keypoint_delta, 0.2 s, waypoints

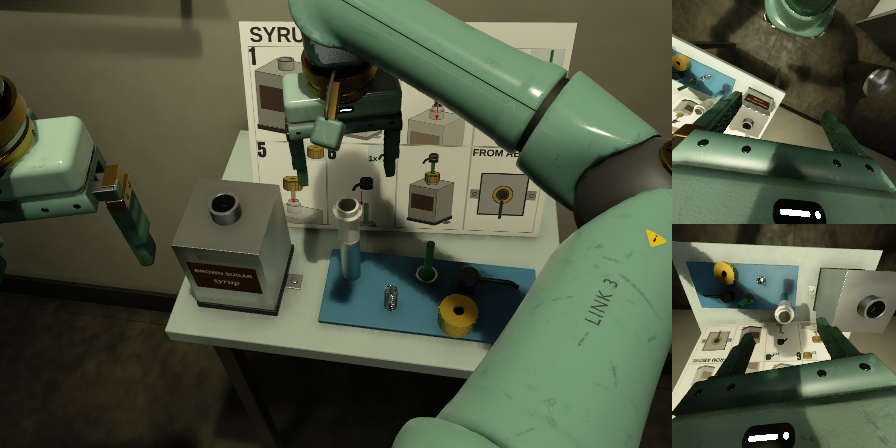R -15 468 434, 0 100 0, -99 0 -10, 86. L -232 359 250, 0 100 0, -99 0 -10, 110. Camera 696, -4 79 61, 100 6 0

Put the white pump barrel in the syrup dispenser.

R500514499484499499516499502 L500500500
